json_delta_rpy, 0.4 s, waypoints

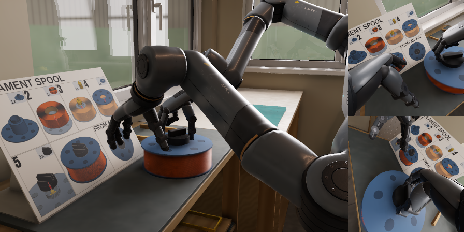R 546 63 94, 0 0 -100, 80 60 0, 61, tips 16 4 124, 27 81 124, 6 81 124, -13 42 57. L 556 241 132, -5 -30 -95, -99 17 0, 96, tips 17 13 122, 29 -106 123, 6 -107 125, -18 -107 121. Camera 212 872 361, 38 -90 -23, -92 -39 -1

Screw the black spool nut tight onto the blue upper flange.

{"right": {"position": {"x": -0.7, "y": 0.5, "z": 1.8}, "rotation": {"roll": 0.0, "pitch": 0.0, "yaw": -2.0}, "grip": 0.48, "thumb": {"thumb_x": 2.9, "thumb_y": 18.1, "thumb_z": 0.0}, "index": {"index_x": -0.9, "index_y": -9.0, "index_z": -0.9}, "middle": {"middle_x": 0.0, "middle_y": -9.1, "middle_z": -1.9}, "ring": {"ring_x": 0.0, "ring_y": 0.7, "ring_z": -0.8}}, "left": {"position": {"x": -0.1, "y": 0.3, "z": 0.0}, "thumb": {"thumb_x": 0.1, "thumb_y": -0.2, "thumb_z": -0.1}, "index": {"index_x": -0.3, "index_y": 0.5, "index_z": -0.1}, "middle": {"middle_x": 0.0, "middle_y": 0.5, "middle_z": -0.5}, "ring": {"ring_x": 0.0, "ring_y": 0.8, "ring_z": -0.2}}}
